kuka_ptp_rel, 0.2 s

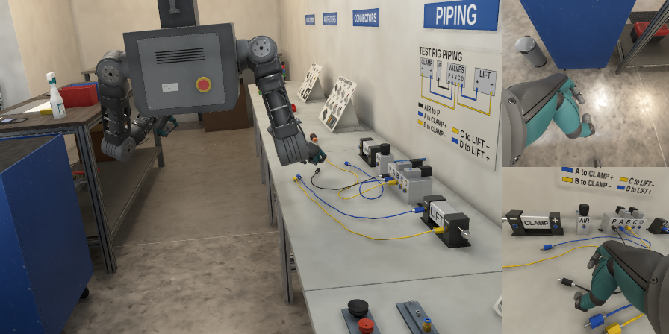R joints -29 12 1 122 -32 -93 127, 308 -429 857, 38 -18 -91, -43 -90 0, 33, tips 16 10 119, 16 74 107, 6 43 74, -10 40 66. L joints 16 15 -25 115 -1 -115 145, 507 194 990, 53 -27 -80, 28 -84 47, 13, tips 17 -27 106, 17 -67 108, 6 -44 74, -10 -41 66. Torso joints 461. Base. Camera -1489 -251 1447, 95 5 -31, 2 -100 -9

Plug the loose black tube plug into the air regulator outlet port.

R: PTP_REL {A1 0.20, A2 -0.12, A3 -0.38, A4 -3.35, A5 -0.29, A6 2.54, A7 1.88}
R: GRIP(23.1)
R: SET_thumb({thumb_x 1.5, thumb_y 6.1, thumb_z -2.9})
R: SET_index({index_x 0.5, index_y 0.0, index_z -0.1})
L: PTP_REL {A1 -0.01, A2 -0.10, A3 -0.09, A4 -0.07, A5 -0.05, A6 0.06, A7 0.09}
L: GRIP(13.4)
